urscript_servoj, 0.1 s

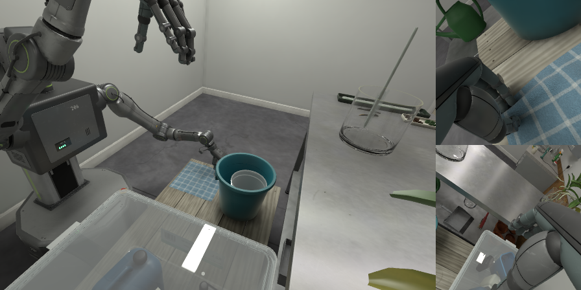R joints 127 19 27 15 -115 15, 703 -93 842, 0 0 -100, 100 0 0, 114, tips 18 -13 147, 25 124 148, 5 125 149, -15 125 145, -33 123 122. L joints 19 37 86 35 -67 3, 677 501 17, 1 0 -100, -100 0 -1, 16, tips 18 -38 147, 25 -73 149, 5 -70 149, -15 -65 145, -33 -71 130. Torso joints 309. Camera 1016 -545 950, -28 79 -55, 92 38 8
servoj([2.2137, 0.3296, 0.4637, 0.2621, -2.0020, 0.2656]) # right
rq_move(0) # right
set_thumb([0.018, -0.013, 0.147]) # right
set_index([0.025, 0.124, 0.148]) # right
set_middle([0.005, 0.125, 0.149]) # right
set_ring([-0.015, 0.125, 0.145]) # right
set_little([-0.033, 0.123, 0.122]) # right
servoj([0.3265, 0.6495, 1.4997, 0.6130, -1.1661, 0.0572]) # left
rq_move(220) # left
set_thumb([0.018, -0.038, 0.147]) # left
set_index([0.025, -0.073, 0.149]) # left
set_middle([0.005, -0.070, 0.149]) # left
set_ring([-0.015, -0.065, 0.145]) # left
set_little([-0.033, -0.071, 0.130]) # left
set_torso([0.309])

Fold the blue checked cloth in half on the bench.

servoj([2.2175, 0.3291, 0.4541, 0.2611, -1.9966, 0.2641]) # right
servoj([0.3132, 0.6506, 1.5082, 0.6132, -1.1693, 0.0606]) # left
rq_move(231) # left
set_thumb([0.018, -0.040, 0.148]) # left
set_index([0.025, -0.069, 0.149]) # left
set_middle([0.005, -0.065, 0.149]) # left
set_ring([-0.015, -0.059, 0.145]) # left
set_little([-0.033, -0.065, 0.130]) # left
